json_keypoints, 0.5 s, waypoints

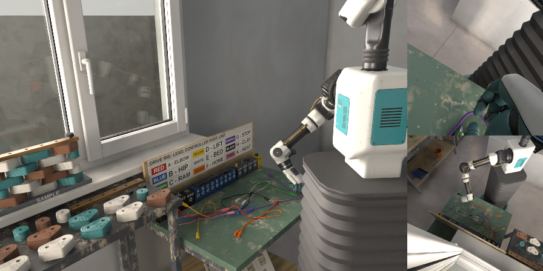R 48 -483 17, -4 -3 -100, -67 74 0, 3, tips 18 33 106, 18 60 108, 7 43 74, -10 40 66, -21 39 59. Base. Camera 469 944 783, 1 -95 -30, -100 0 -4
{"arm": {"points": [52.4, -478.9, 136.7, 55.5, -491.3, 16.8, 39.9, -474.1, 16.9], "thumb": [17.9, 33.2, 106.0], "index": [18.1, 59.6, 107.9], "middle": [6.7, 43.2, 74.1], "ring": [-9.5, 40.5, 65.8], "little": [-20.8, 39.0, 59.5]}, "base": [0.0, 0.0, 0.000]}

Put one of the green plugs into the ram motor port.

{"arm": {"points": [60.5, -475.2, 117.9, 62.4, -486.5, -2.0, 48.9, -471.8, -1.9], "thumb": [17.8, 35.4, 105.4], "index": [18.7, 55.5, 106.4], "middle": [6.6, 43.2, 73.2], "ring": [-9.5, 40.5, 64.8], "little": [-20.6, 39.0, 59.5]}}
